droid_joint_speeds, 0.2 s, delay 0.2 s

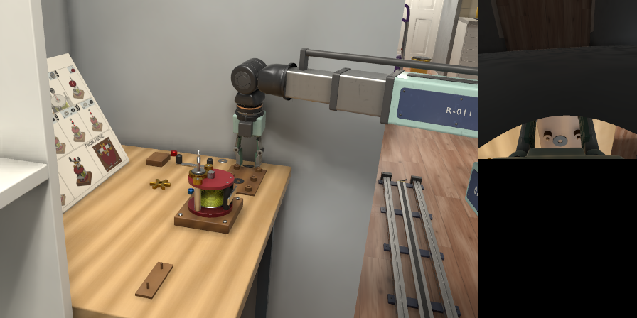R joints 24 89 89 89 -9 -87 75, 629 -291 17, -2 -15 -99, -99 15 0, 36. Torso joints 620. Base. Camera 557 847 466, 8 -93 -36, -99 -10 4

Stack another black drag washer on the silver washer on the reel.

[0.00, 0.00, 0.000, 0.000, 0.00, 0.00, 0.00, 0.73, 0.000, 0.000, 0.000, 0.00]
